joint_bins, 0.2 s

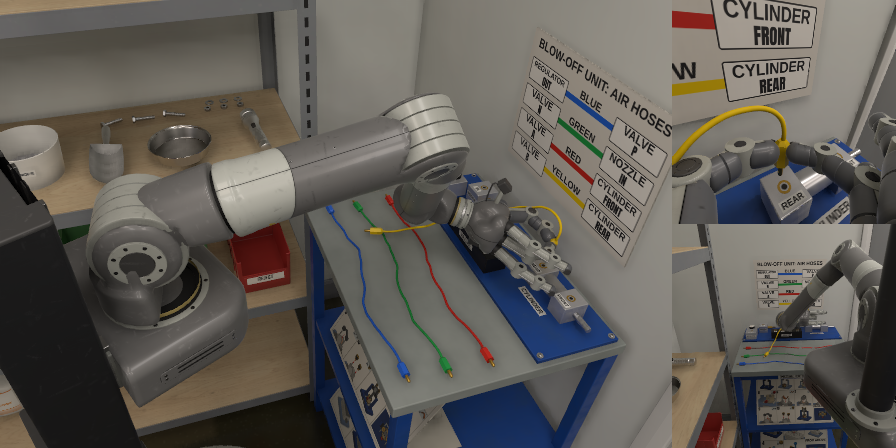R joints 30 73 38 94 72 -106 86, 764 -232 110, 55 -81 -21, -83 -56 -1, 6, tips 0 -17 158, 30 97 175, 0 12 161, -30 98 175. Torso joints 855. Base. Camera -124 -590 870, 51 58 -64, 75 -66 1

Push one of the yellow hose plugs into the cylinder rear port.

128 128 128 128 128 129 128 0 128 128 128 128 127 129 128 127 127 128 126 129 128 128 128 128
